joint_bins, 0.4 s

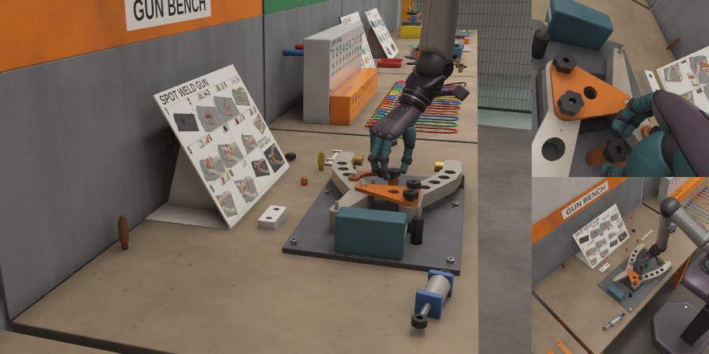R joints -13 61 -7 118 -48 -40 8, 437 133 88, 1 0 -100, 63 78 0, 40, tips 15 19 124, 24 75 126, 6 74 125, -10 40 66, -21 39 60. Torso joints 906. Base. Camera 294 1368 487, 31 -90 -32, -95 -32 -1

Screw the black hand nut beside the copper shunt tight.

131 130 124 110 53 122 147 108 128 128 128 128 128 128 128 128 128 128 128 128 128 128 128 127 128 128 128
